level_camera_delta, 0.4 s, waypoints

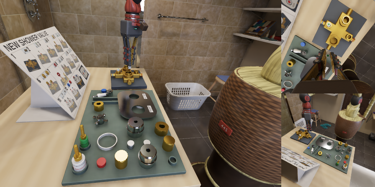R -36 222 681, -1 100 -2, 73 2 68, 13. Camera 372, 4 51 86, 100 -8 0

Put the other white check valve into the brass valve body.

R530510570502501499496
